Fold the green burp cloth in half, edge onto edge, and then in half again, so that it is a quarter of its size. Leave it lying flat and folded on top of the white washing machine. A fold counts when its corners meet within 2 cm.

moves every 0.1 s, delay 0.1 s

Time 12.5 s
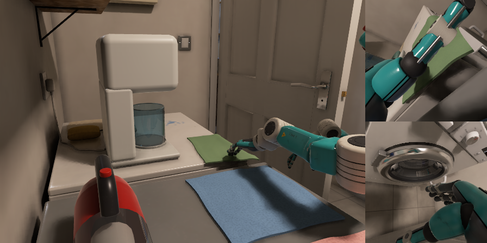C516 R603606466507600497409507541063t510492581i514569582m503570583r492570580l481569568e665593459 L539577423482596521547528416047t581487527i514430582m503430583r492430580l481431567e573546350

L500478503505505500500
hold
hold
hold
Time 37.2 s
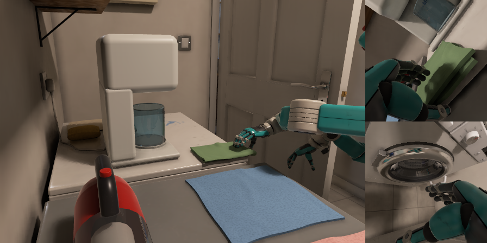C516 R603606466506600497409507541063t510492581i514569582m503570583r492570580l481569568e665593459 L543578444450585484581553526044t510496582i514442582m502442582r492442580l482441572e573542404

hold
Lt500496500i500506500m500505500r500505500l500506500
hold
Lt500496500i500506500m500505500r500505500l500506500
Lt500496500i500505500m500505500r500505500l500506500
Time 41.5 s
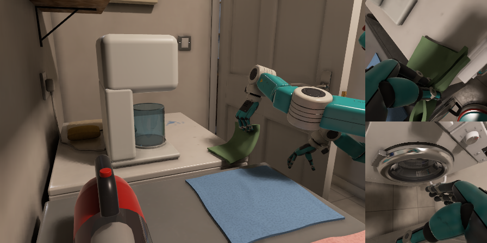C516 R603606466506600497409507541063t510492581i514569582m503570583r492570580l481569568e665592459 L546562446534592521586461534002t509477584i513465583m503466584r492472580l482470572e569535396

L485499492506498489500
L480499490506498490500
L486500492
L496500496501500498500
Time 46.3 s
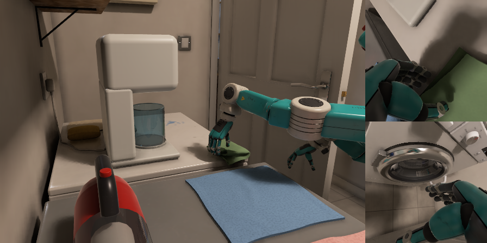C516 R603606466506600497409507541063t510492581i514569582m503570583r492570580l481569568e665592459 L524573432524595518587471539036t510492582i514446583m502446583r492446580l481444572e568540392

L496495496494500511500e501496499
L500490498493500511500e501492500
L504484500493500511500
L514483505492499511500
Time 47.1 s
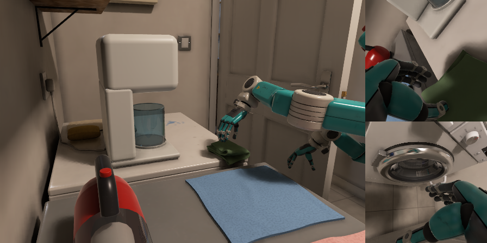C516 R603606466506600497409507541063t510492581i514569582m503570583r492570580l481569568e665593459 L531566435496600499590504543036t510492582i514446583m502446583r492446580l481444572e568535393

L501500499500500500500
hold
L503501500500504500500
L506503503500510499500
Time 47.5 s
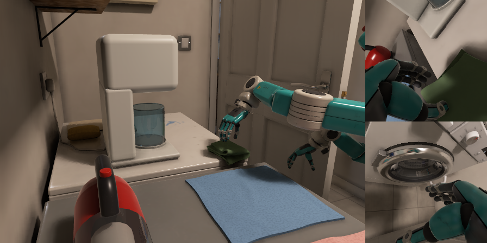C516 R603606466506600497409507541063t510492581i514569582m503570583r492570580l481569568e665593459 L531566436496600499591504541036t510492582i514446583m502446583r492446580l481444572e568535393

L508506504500515499500
L507508504500517499500
L504508502501516499500
L502509501501513499500
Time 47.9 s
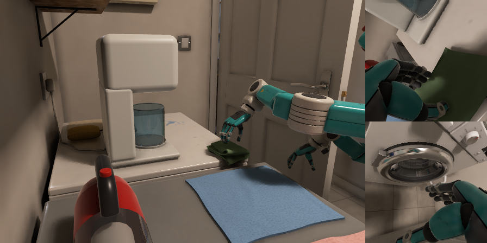C516 R603606466506600497409507541063t510492581i514569582m503570583r492570580l481569568e665593459 L533569437497600499598503522036t510492582i514446583m502446583r492446580l481444572e567536390

L500509499500509500500
L498509497500505500500
L497508496
L498507496
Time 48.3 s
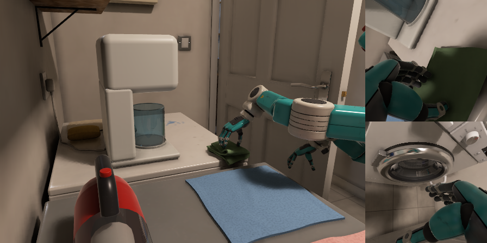C516 R603606466506600497409507541063t510492581i514569582m503570583r492570580l481569568e665593459 L532573437498600500599502510036t510492582i514446583m502446583r492446580l481444572e566539387

L498507497
L499509498
L501508499
hold
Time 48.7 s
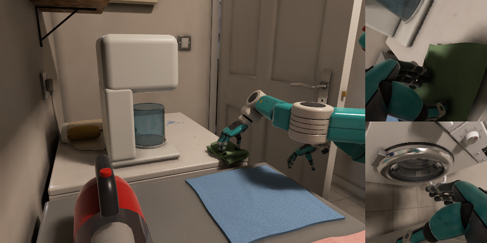C516 R603606466506600497409507541063t510492581i514569582m503570583r492570580l481569568e665593459 L532576437498600500599502511036t510492582i514446583m503446582r492446580l481444572e566541387

hold
Lm500501500
hold
L498502502500501500500t500501501
L494502508500504500500r500499501
L490502513500506500500m500500501r500499501
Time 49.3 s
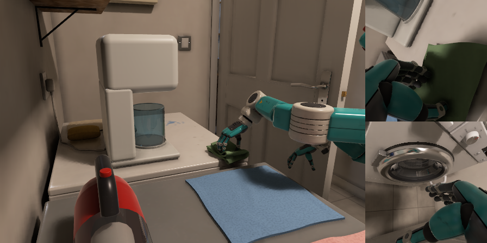C516 R603606466506600497409507541063t510492581i514569582m503570583r492570580l481569568e665593459 L531576437498600500600502509036t509493582i514447583m502447582r492446580l481444572e567541388

L489503514500506500500t502499500
L489503515500506500500t503499500i500498500
L488502516501507500500m501498501
L490499513501506500500t504499500
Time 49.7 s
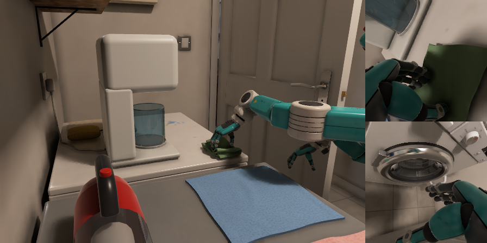C516 R603606466506600497409507541063t510492581i514569582m503570583r492570580l481569568e665593460 L526576444498600500600502500036t508493582i514447583m502447583r492446581l481444572e569541396

L495494507500504500500r500498500
L500488500500500500500t503499500
L503482495500494500500t502499500
L506480487500489500500t500499500r500500499
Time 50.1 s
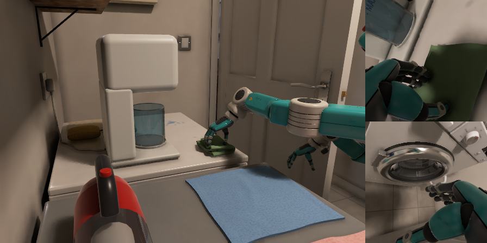C516 R603606466507600497409507541063t510492581i514569582m503570583r492570580l481569568e665593459 L524573446498600500600502498037t512492582i514446583m503446583r492445581l481444572e570539398

L510481477501485500500t498500500m499500499r500501500e495486483
L510487476501487500500i500501500r500501500e494490483
L506494486500493500500
hold
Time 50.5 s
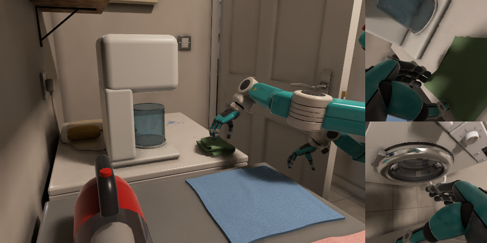C516 R603606466506600497409507541063t510492581i514569582m503570583r492570580l481569568e665592459 L527566439498600500599502515036t510492582i514446583m502446583r492446580l481444572e568535392

hold
hold
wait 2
L501499499
hold
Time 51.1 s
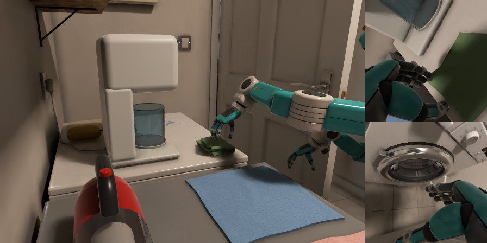C516 R603606466506600497409507541063t510492581i514569582m503570583r492570580l481569568e665592459 L527566439498600500599502516036t510492582i514446583m502446582r492446580l481444572e568535392

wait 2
L500507499500493500500
L498515500500487500500
L499518500500491500500
L501517499
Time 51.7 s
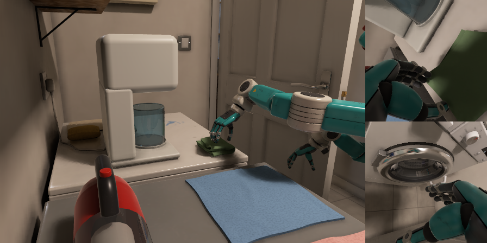C516 R603606466506600497409507541063t510492581i514569582m503570583r492570580l481569568e665592459 L526570439498600500596502527036t510492582i514446583m502446582r492446580l481444572e569538396

L501515498
L501511498
L502506499
L502501499
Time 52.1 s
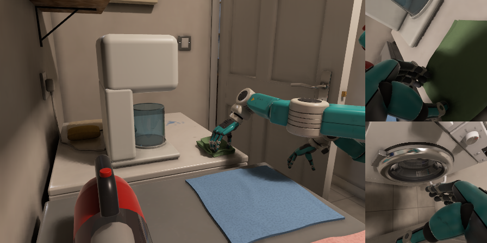C516 R603606466506600497409507541063t510492581i514569582m503570583r492570580l481569568e665592459 L526576439498600500596502528036t510492582i514447583m502446582r492446580l481444572e569540396

L501492499
L501483499t500501500m500501500
L501477499
L502477498
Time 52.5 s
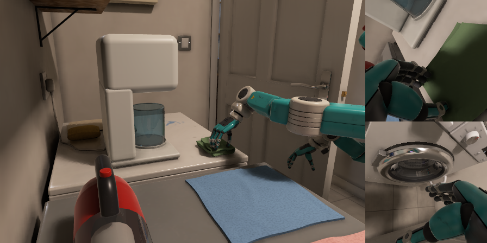C516 R603606466507600497409507541063t510492581i514569582m503570583r492570580l481569568e665592459 L526571439498600500596502528036t510492582i514446583m502446582r492446580l481444572e569537396

L502485498500499500500
hold
hold
hold
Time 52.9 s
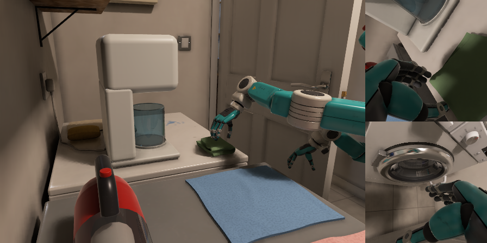C516 R603606466506600497409507541063t510492581i514569582m503570583r492570580l481569568e665592459 L526566439498600499596502528036t510492582i514446583m502446582r492446580l481444572e569536396

L511488497500508503500t500512500i500488500m500488500r500488500l500490497
L522477495499515506500t500516499i500484499m500484500r500486500l500487495
L528474492499518507500l500489496e495484472
L531477491500518505500i500494499r500493499e497486473
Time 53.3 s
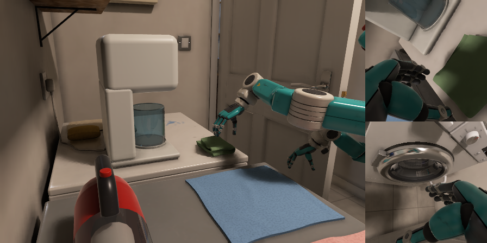C516 R603606466506600497409507541063t510492581i514569582m503570583r492570580l481569568e665592459 L530562438494600499598506518055t510501582i514437583m502437583r492436581l481436570e568533391

L535480490500518504500
L538482490500518504500
L541484489500519504500
L540487489500518504500
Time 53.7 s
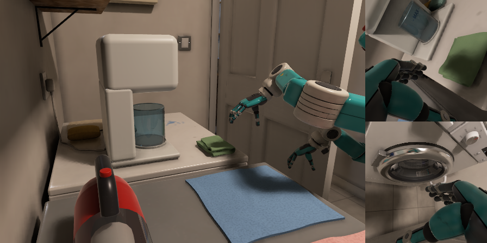C516 R603606466506600497409507541063t510492581i514569582m503570583r492570580l481569568e665593459 L546552434486599502598515488064t510508581i514430582m502431582r492430580l481431568e567528377

L526493492500511502500
L510497497
hold
L501499500500500500500
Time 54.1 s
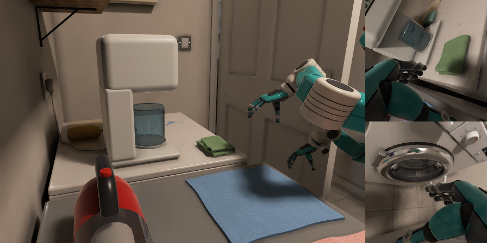C516 R603606466507600497409507541063t510492581i514569582m503570583r492570580l481569568e665593459 L554550432483598504595517475064t510508581i514431582m502431582r492430580l481431568e567527374

hold
hold
hold
hold
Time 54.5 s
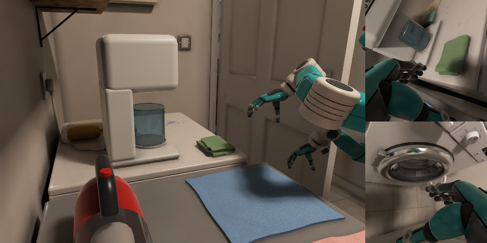C516 R603606466506600497409507541063t510492581i514569582m503570583r492570580l481569568e665593459 L554550432483598504595518475064t510508581i514431582m502431582r492430580l481431568e567527374

hold
hold
hold
hold
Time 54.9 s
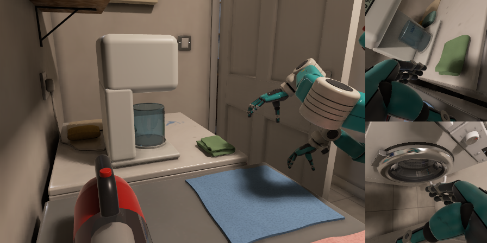C516 R603606466506600497409507541063t510492581i514569582m503570583r492570580l481569568e665593459 L554550432483598504595517475064t510508581i514431582m502431582r492430580l481431568e567527374

done
